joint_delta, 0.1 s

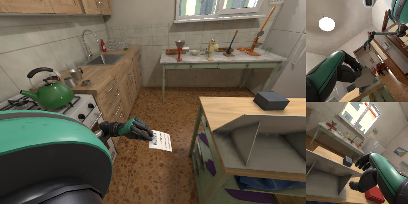R joints 47 65 -17 126 61 -64 27, 515 -215 1173, 44 16 -88, 83 31 47, 49, tips 15 15 124, 21 79 126, 4 79 125, -13 80 122, -27 82 109. L joints -36 41 25 106 -23 76 73, 308 280 959, 40 -84 -37, -16 34 -93, 0, tips 15 -42 124, 24 -52 125, 6 -54 125, -10 -42 56, -22 -42 51. Torso joints 280. Base. Head 41 32. Camera 106 58 1351, 59 55 -59, 65 -76 -6

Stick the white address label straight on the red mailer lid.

R501498498497499501498499t500500500i500500500r500500500l500500500 L503501498499500499501501t501490497i498507497m500506497r500500500l501501501 B503448565
